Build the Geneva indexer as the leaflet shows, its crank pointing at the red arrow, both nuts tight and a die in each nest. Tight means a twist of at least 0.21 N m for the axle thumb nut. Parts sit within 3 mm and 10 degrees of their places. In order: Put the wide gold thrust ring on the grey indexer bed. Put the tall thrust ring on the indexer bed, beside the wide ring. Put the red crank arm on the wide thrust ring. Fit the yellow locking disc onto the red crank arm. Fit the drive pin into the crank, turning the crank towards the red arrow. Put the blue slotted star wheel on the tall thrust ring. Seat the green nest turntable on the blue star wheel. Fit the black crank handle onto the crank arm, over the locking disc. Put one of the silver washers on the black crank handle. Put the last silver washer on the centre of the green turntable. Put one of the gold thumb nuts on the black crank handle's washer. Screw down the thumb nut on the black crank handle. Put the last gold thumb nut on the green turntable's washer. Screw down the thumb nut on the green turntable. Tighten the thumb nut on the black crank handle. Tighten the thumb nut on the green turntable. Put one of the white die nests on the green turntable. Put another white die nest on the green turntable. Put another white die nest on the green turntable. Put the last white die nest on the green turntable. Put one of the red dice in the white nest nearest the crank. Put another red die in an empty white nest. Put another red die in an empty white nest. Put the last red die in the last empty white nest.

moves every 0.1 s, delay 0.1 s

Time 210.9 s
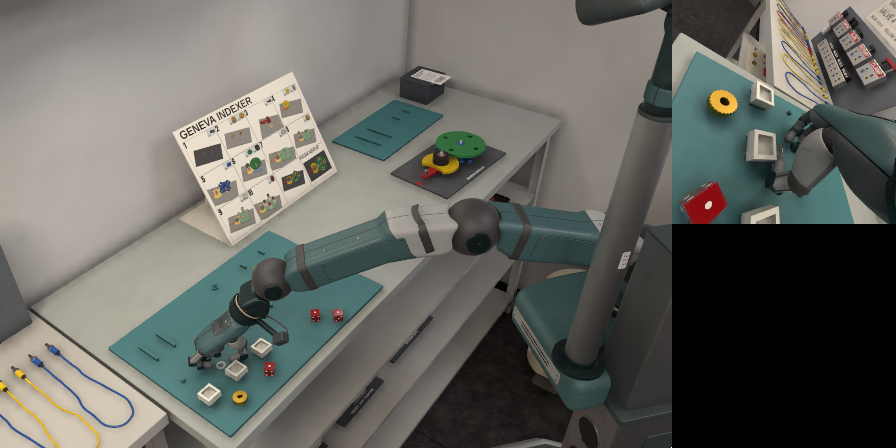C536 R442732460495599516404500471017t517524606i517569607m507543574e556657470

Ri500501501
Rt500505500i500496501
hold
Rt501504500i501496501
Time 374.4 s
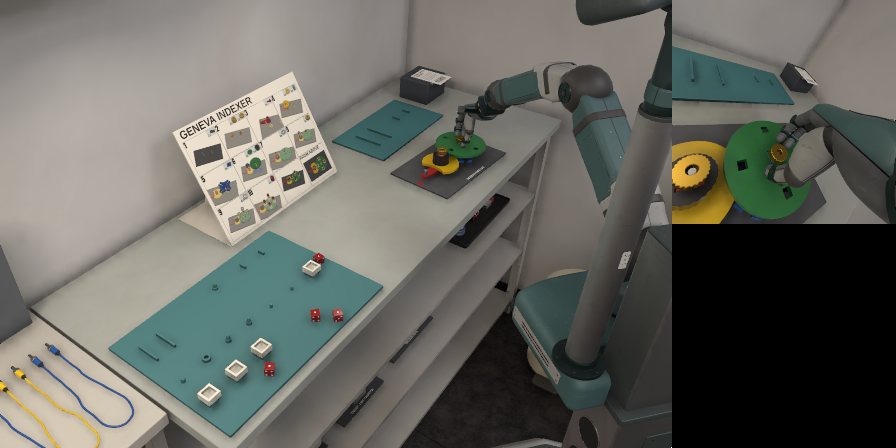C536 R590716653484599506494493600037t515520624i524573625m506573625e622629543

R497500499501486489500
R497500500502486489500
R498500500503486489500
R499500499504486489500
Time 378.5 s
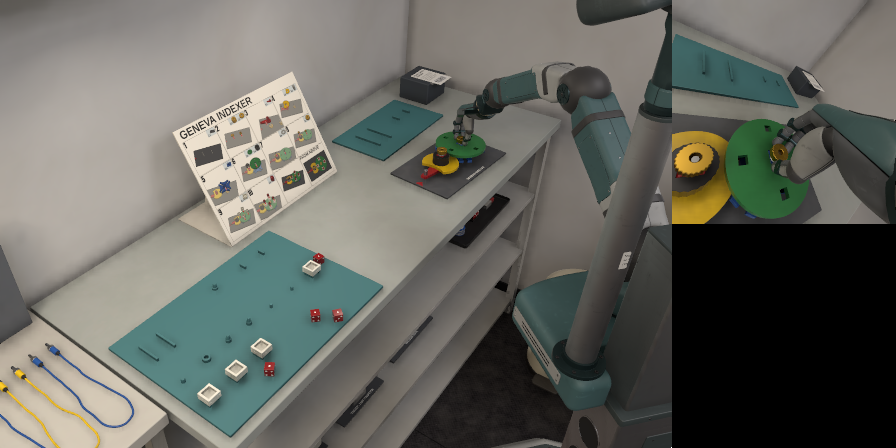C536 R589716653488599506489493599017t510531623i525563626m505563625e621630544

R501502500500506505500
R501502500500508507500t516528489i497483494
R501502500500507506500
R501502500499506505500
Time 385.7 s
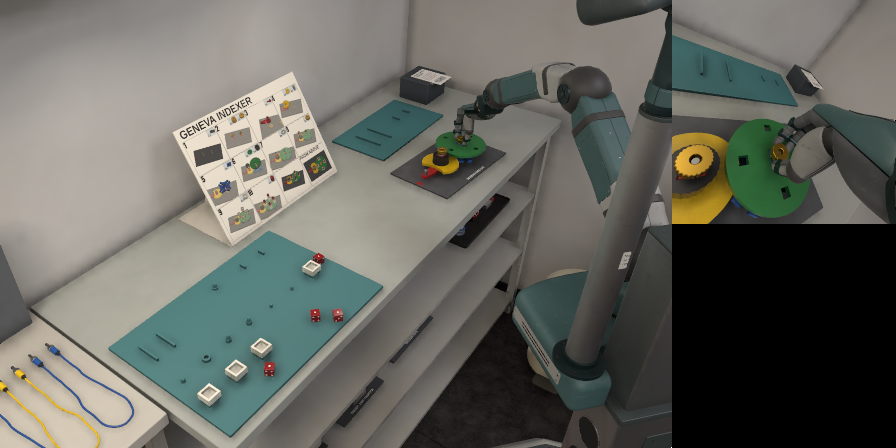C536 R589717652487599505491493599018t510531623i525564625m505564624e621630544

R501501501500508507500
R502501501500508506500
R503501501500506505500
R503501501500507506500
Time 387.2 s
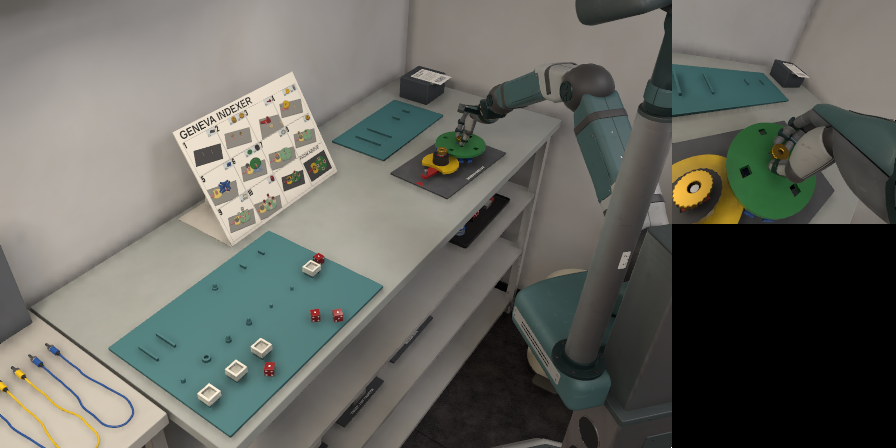C536 R589716652472596509511494599021t514529624i525564625m506566624e622628543

Rt502492500i500509500m500508500
Rt501492500i499507500m500505501
Rt501496500i499504500
Rt500499500
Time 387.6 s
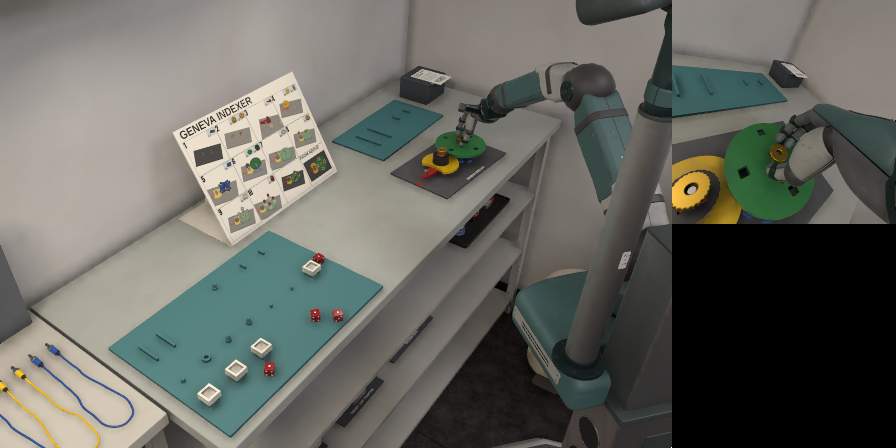C536 R590716653472595510511494599036t515521624i525572625m506573625e623628543

hold
hold
R499500500500497497500
R499500500500494494500
R498499501500490491500
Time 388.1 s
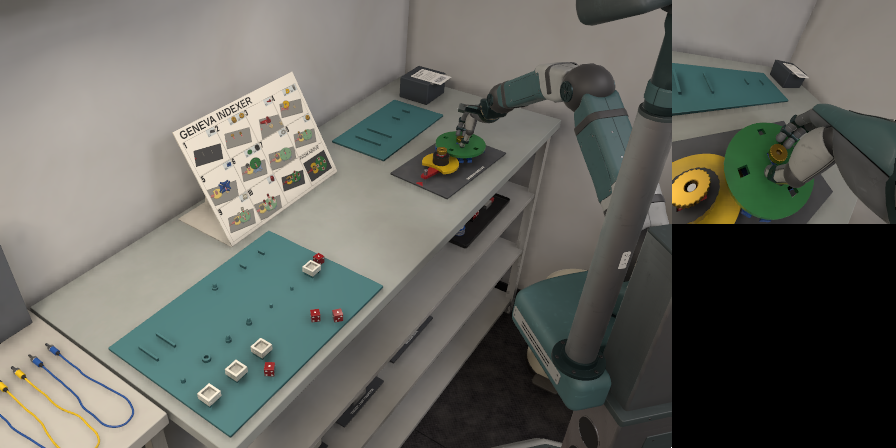C536 R590716653473596509510493599038t515520624i524573625m506573625e623628543

R498498501501487489500
R498499500501486488500
R498500500501486488500
R497500500501486489500
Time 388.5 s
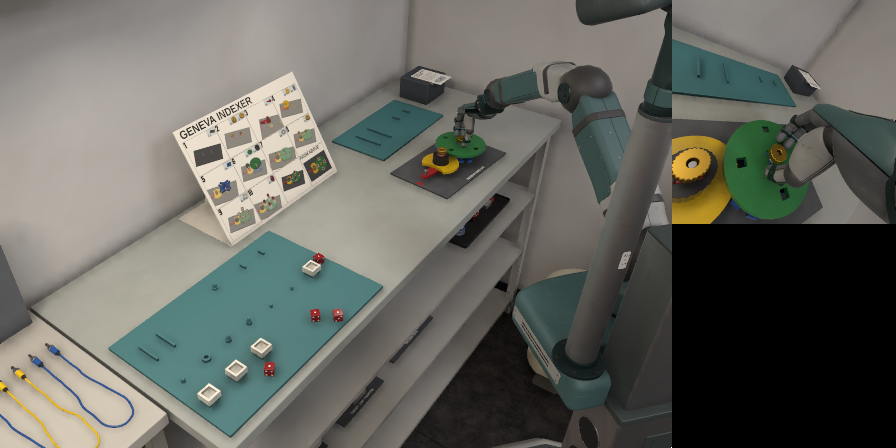C536 R590716653489599506489493599038t515520624i524573625m506573625e622629543

R497500500502486489500
R498500499503486489500
R499499499504486489500
R498499499504486489500
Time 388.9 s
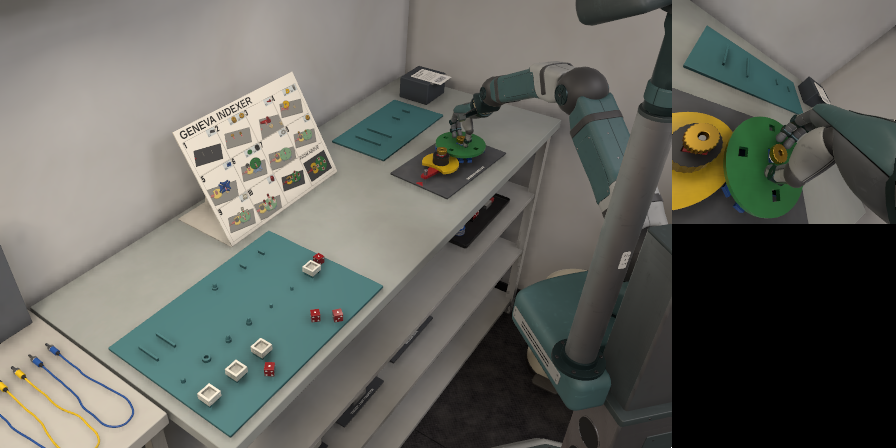C536 R589716653504600509467493594038t515520624i524573625m506573625e621630544

R498500499505486490500
R498501499504489492500
R499500499503492494500
R499500499502495496500
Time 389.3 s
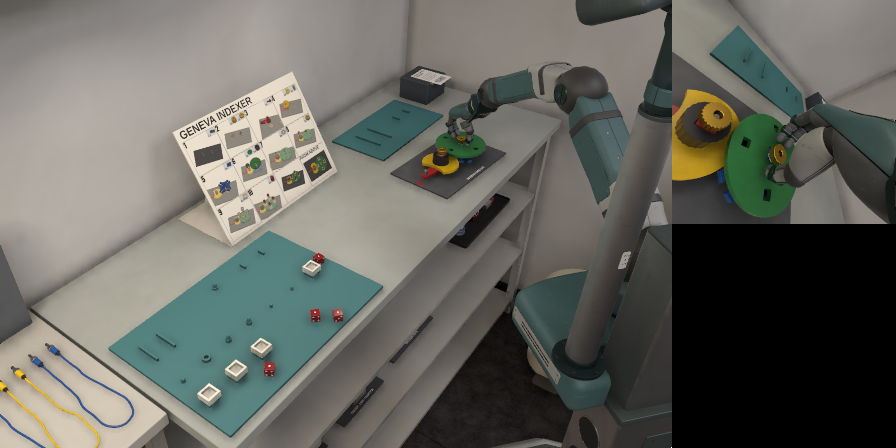C536 R589716653515598516450493587038t515520624i524573625m506573625e620630543

R500500500501497498500
R500500500
hold
R500500500500500500500t500505500i500495500m500494500
Rt500511500i500489500m500488500
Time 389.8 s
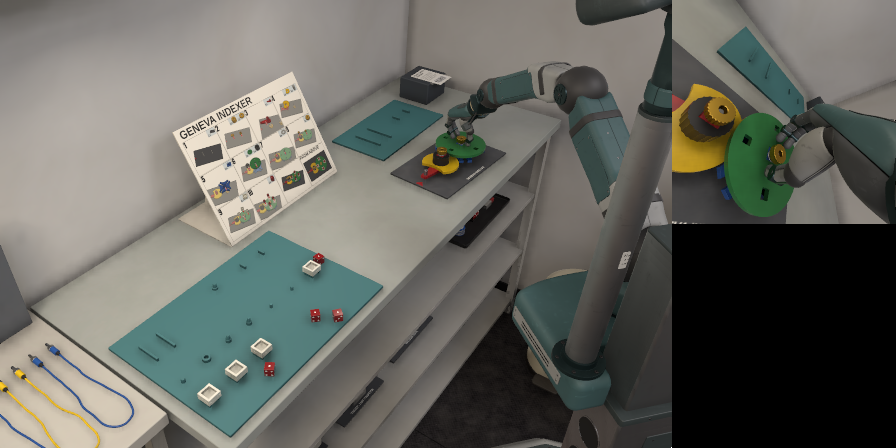C536 R589716653517597518447493584038t515520624i524573625m506573625e620629543

R500500500t500511500i500489500m500488500
Rt500510500i500490500m500495500
Rt500499500i499500500
Rt501511497i498496499m500494497
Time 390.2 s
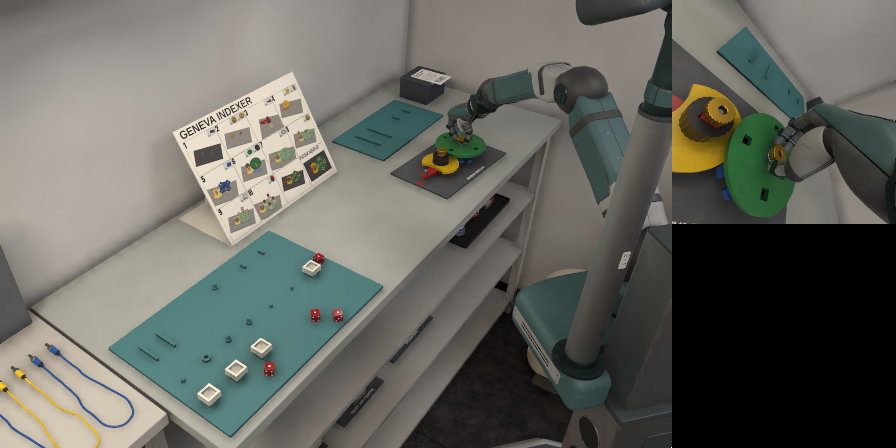C536 R589716653517597518447493584021t515527625i525564626m506564626e620629543

Rt502522492i498491496m500488494
Rt503530488i498486495m499485493
Rm499485493
R500500500499504503500t503529488i497485495m499483493
R501500501497507505500
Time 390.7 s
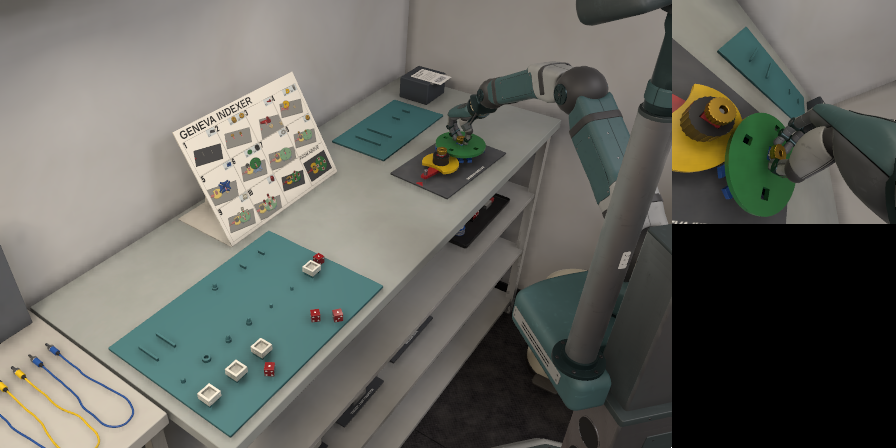C536 R589716652517597518447493585019t515530624i524563625m506563625e620629543

R501500501497507505500
R501500501498505504500
R502500501498506504500
R502501501497508506500t507530488i498486495
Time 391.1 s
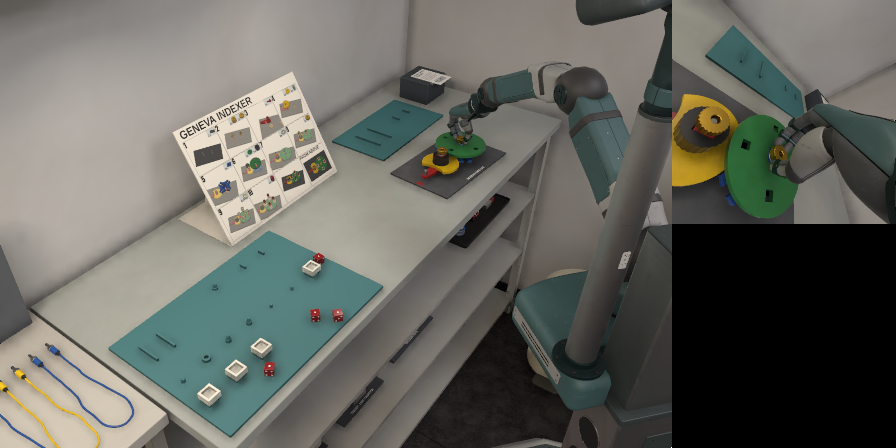C536 R589716653512598513456493589019t513529624i523562625m506563626e620630543

R502501501498507505500
R502501501498505504500
R502501501498506505500
R502502501498508506500
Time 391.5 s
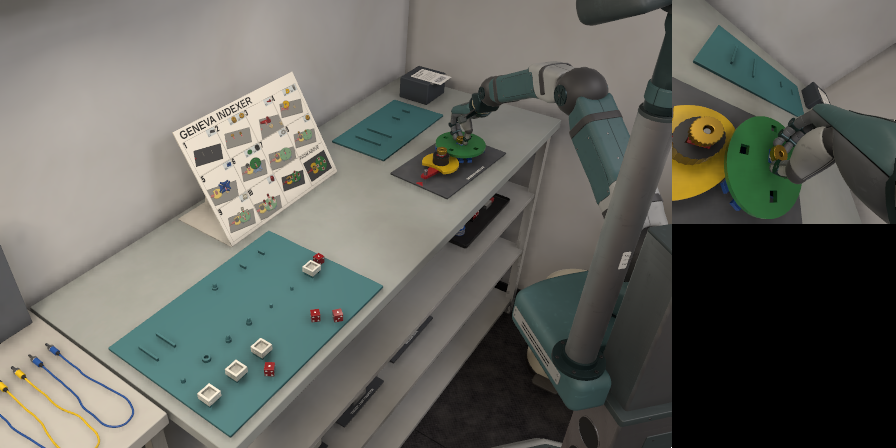C536 R589716653506599509464493593019t511529624i524562625m506563626e620630544

R503502500498507505500
R503502500498505504500t511530488
R503502501498506505500
R503502500498508506500
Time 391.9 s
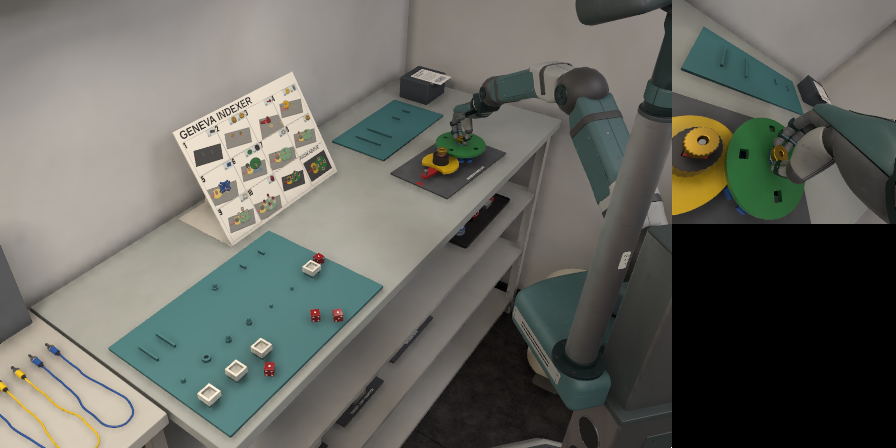C536 R589716653500600507473493596018t510529624i524562625m506564626e621630544

R503502500499507506500
R503502500499506505500t513530488m499482492
R503502500499507505500
R502502500499508506500
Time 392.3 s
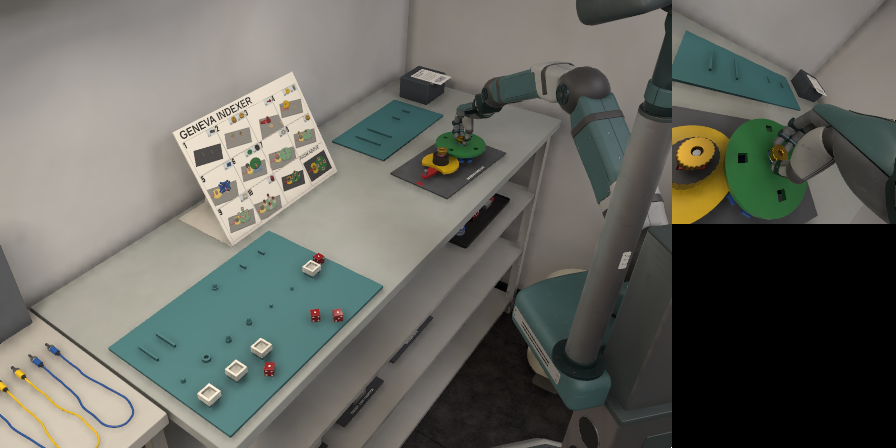C536 R589716653493600506483493598018t510530623i524563625m506562625e621630544

R501501500499507506500
R500501500499505504500t514530488i497485494
R500502500499506505500
R501502499500508507500
